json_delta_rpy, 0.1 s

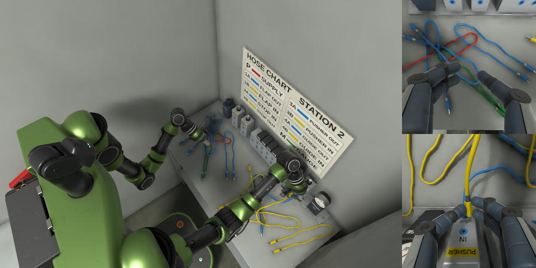R 664 -227 109, -1 0 -100, -8 100 0, 7, tips 0 -12 145, 12 12 146, -12 12 147. L 514 223 142, 47 0 -88, -8 -100 -4, 25, tips 0 21 145, 12 -21 147, -12 -21 147. Base. Camera 212 -380 1277, 22 48 -85, 83 -54 -10

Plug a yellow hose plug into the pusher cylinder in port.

{"right": {"position": {"x": 2.5, "y": -2.7, "z": -1.0}, "rotation": {"roll": 0.0, "pitch": 0.0, "yaw": -1.1}, "grip": 0.00}}
